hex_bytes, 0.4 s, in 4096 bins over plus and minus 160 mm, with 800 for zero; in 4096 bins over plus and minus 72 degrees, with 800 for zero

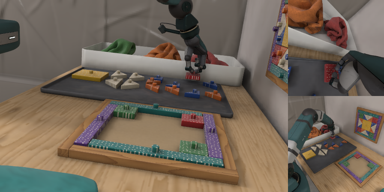R 195 197 994, 2 98 -21, 77 12 62, 2, tips 18 34 106, 18 57 108, 6 44 68. Base. Camera 1033, 3 28 96, 100 -9 0

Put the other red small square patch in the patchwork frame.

7857A177B80680D820FFF800800800800800800800800800800800800
